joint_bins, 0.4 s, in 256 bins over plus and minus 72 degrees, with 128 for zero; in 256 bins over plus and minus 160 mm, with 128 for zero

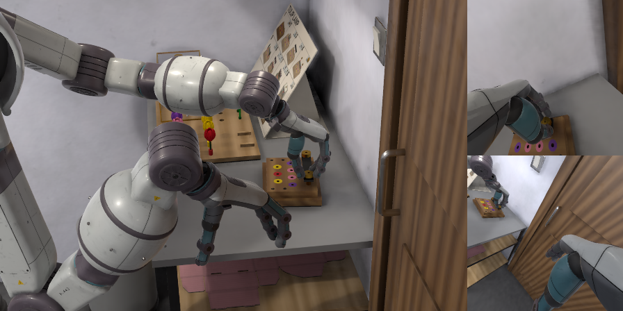R joints 17 1 38 141 21 -114 -24, 418 -406 258, 0 0 -100, 100 0 0, 119, tips 21 -13 152, 30 130 154, 6 130 155. L joints 59 22 -62 79 25 -64 47, 805 20 82, 1 0 -100, -99 12 -1, 16, tips 22 -39 154, 34 -75 155, 9 -76 155. Torso joints 553. Base. Camera -42 -1424 1068, 36 80 -49, 90 -42 -3

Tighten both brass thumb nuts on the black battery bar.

128 128 128 128 128 128 128 255 128 128 128 128 128 128 128 128 128 129 130 127 127 137 135 115 0 130 101 118 126 140 123 127 140 122 128 128 128 128
